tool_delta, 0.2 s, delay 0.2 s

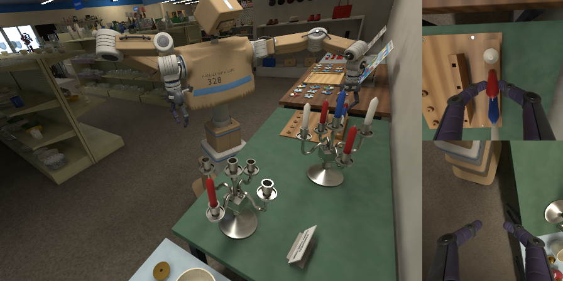R -175 376 778, 0 100 0, 63 0 -78, 38, tips 0 -28 146, 0 27 147. L 693 537 1067, 0 100 0, 83 0 -56, 15, tips 0 16 145, 0 -16 146. Base. Camera 637, -6 53 85, 99 12 0

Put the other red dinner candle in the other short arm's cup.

R500500500t500500500i500500499 L499500467500500500485t500489496i500516493 B500500500
